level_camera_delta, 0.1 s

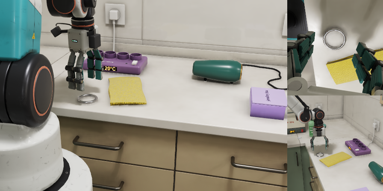R -166 405 1047, 0 100 1, 43 -1 90, 88. Camera 470, 1 40 92, 100 -1 0

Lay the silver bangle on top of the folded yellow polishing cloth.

R498501499500497500500
